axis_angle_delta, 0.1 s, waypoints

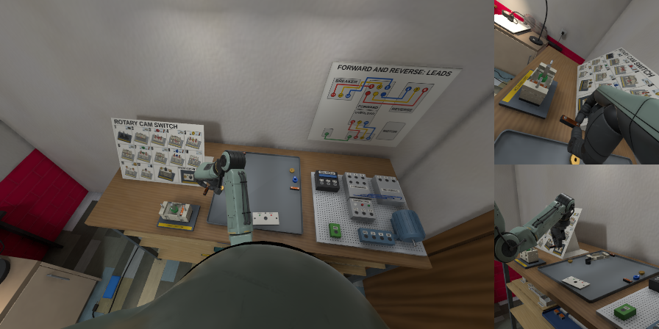R 518 273 75, 1 0 -100, 22 98 1, 0, tips 22 43 128, 24 70 130, 8 53 78, -14 50 69. Base. Camera 103 15 833, 60 13 -79, 21 -98 0

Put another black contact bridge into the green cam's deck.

position: -1.4 4.0 0.0; rotation: 0.16 -0.11 0.98 3.6; thumb: 0.1 0.2 -0.1; index: 0.1 -0.1 0.0; middle: 0.0 0.0 0.0; ring: 0.0 0.0 0.0
base: 0.1 0.0 0.0
